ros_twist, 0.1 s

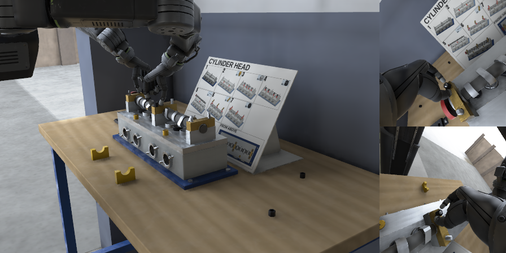R 449 -47 173, -1 0 -100, -60 80 1, 11, tips 12 22 104, 13 57 105, 5 36 62, -8 34 55, -18 33 50. L 504 156 172, 0 -1 -100, -100 4 0, 11, tips 13 -23 104, 13 -56 105, 6 -36 62, -9 -33 55, -18 -33 50. Base. Camera -41 -1058 442, 49 82 -30, 85 -52 -3

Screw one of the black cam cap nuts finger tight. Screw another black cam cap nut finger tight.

right_twist: {linear: {x: 0.004, y: -0.005, z: 0.000}, angular: {x: 0.01, y: -0.01, z: 0.70}}
right_gripper: {position: 0.010}
right_thumb: {thumb_x: 0.000, thumb_y: 0.027, thumb_z: 0.000}
right_index: {index_x: 0.003, index_y: -0.029, index_z: -0.002}
right_middle: {middle_x: 0.000, middle_y: 0.000, middle_z: 0.000}
right_ring: {ring_x: 0.000, ring_y: 0.000, ring_z: 0.000}
right_little: {little_x: 0.000, little_y: 0.000, little_z: 0.000}
left_twist: {linear: {x: -0.003, y: 0.000, z: 0.003}, angular: {x: -0.01, y: 0.01, z: 0.33}}
left_gripper: {position: 0.005}
left_thumb: {thumb_x: 0.000, thumb_y: 0.000, thumb_z: 0.000}
left_index: {index_x: 0.000, index_y: 0.000, index_z: 0.000}
left_middle: {middle_x: 0.000, middle_y: 0.000, middle_z: 0.000}
left_ring: {ring_x: 0.000, ring_y: 0.000, ring_z: 0.000}
left_little: {little_x: 0.000, little_y: 0.000, little_z: 0.000}
cmd_vel: {linear: {x: 0.000, y: 0.000}, angular: {z: 0.00}}
